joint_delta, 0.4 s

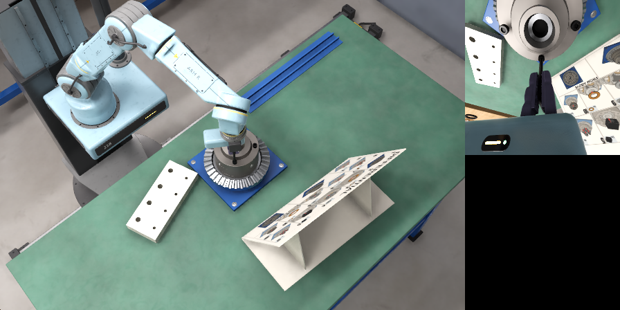R joints -27 33 -17 81 -148 -79 -113, 599 163 190, 1 0 -100, 57 82 0, 5. Torso joints 489. Base. Camera 1176 -290 1453, -39 30 -87, 66 75 -4

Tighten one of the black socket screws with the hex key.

R477508460497529492672495 B500500500
